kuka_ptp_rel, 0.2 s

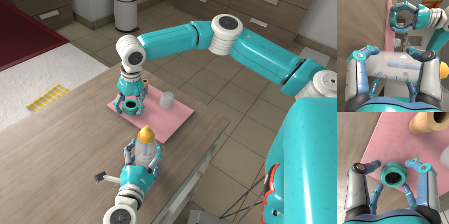R joints 98 45 -84 70 100 -83 -108, 594 -195 28, 0 1 -100, -89 46 0, 71, tips 0 -42 123, 42 0 123, 0 42 123, -42 0 123. L joints 71 51 -76 108 -16 9 -47, 468 -23 53, 14 -97 -19, 71 -3 70, 76, tips 0 46 123, 45 0 123, 0 -44 123, -43 0 123. Torso joints 251. Base. Camera 354 313 611, 14 -67 -73, -94 -32 12

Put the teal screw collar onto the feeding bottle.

R: PTP_REL {A1 -0.35, A2 -0.17, A3 -0.02, A4 -0.02, A5 -0.25, A6 0.28, A7 -0.49}
L: GRIP(61.1)
L: SET_ring({ring_x -1.0, ring_y 0.0, ring_z 0.0})
